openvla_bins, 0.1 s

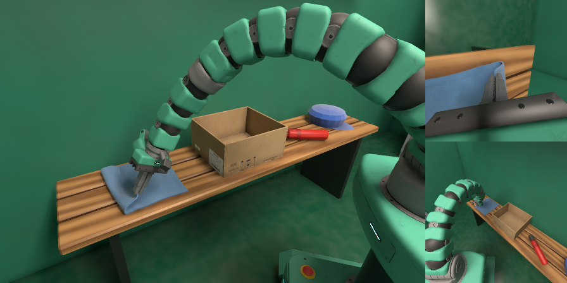R -223 144 722, -46 87 17, -62 -18 -76, 3. Camera 542, 1 -88 -48

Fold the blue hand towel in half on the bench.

134 132 132 127 136 125 0
